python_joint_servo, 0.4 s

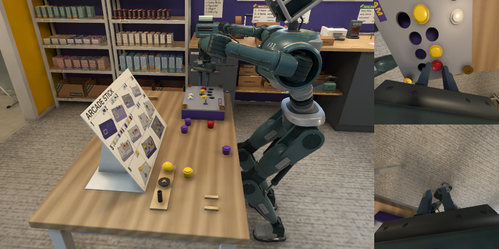R joints 113 95 -102 124 -85 100 82, 310 -410 123, 0 0 -100, -79 -61 0, 25. L joints 104 -2 -103 83 -74 79 -34, 414 -89 88, 0 0 -100, 90 -43 0, 29. Torso joints 327. Base. Camera 378 1232 572, 8 -87 -49, -100 -10 0
right.servo_j([1.974, 1.658, -1.777, 2.169, -1.486, 1.752, 1.439])
right.gripper.move(0.025)
left.servo_j([1.810, -0.030, -1.803, 1.449, -1.300, 1.371, -0.587])
left.gripper.move(0.029)
torso.move(0.327)
base.move(0.000, 0.000, 0.000)

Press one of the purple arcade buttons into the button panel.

left.servo_j([1.847, 0.216, -1.802, 1.623, -1.307, 1.395, -0.658])
left.gripper.move(0.039)
